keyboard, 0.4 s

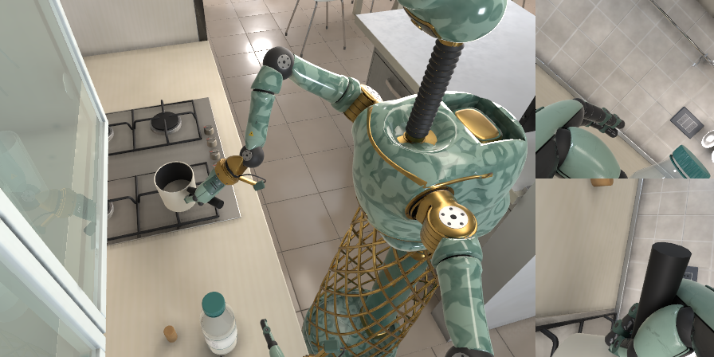R -181 755 605, -54 74 41, -60 0 -80, 0, tips 10 35 103, 17 36 103, 3 43 104. L -43 743 248, -67 0 74, 74 -3 67, 81, tips 13 11 103, 18 -89 104, 3 -90 106. Camera 910, 0 75 66, 100 0 0

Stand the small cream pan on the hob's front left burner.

R> a21 f1 w59 q14 thumb 1 0 0
